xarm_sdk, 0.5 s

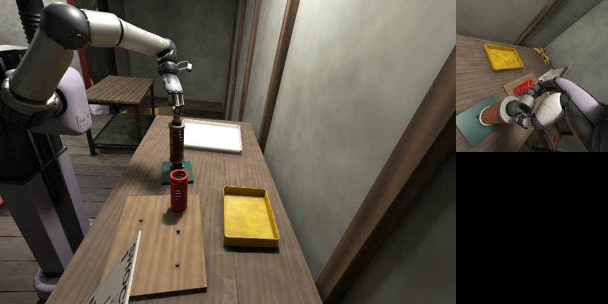R 461 -43 274, 0 0 -100, 38 -93 0, 44, tips 12 11 105, 20 68 105, 5 68 105, -8 34 55. Base. Camera 572 -757 539, 10 86 -50, 99 -5 12
arm.set_servo_cartesian([461.5, -42.6, 274.4, -180.0, 0.0, 22.2])
arm.set_gripper_position(469)
arm.move_thumb(12.4, 10.7, 104.7)
arm.move_index(20.3, 67.7, 105.5)
arm.move_middle(4.9, 68.0, 105.3)
arm.move_ring(-8.3, 33.6, 54.9)
base.move(0.0, 0.0, 0.0)

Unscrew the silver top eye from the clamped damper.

arm.set_servo_cartesian([462.5, -42.9, 275.3, -179.9, 0.0, 35.3])
arm.set_gripper_position(137)
arm.move_thumb(12.4, 25.9, 104.8)
arm.move_index(20.4, 50.3, 105.6)
arm.move_middle(4.9, 51.7, 105.4)
arm.move_ring(-8.3, 33.6, 55.0)
base.move(0.0, 0.1, 0.0)
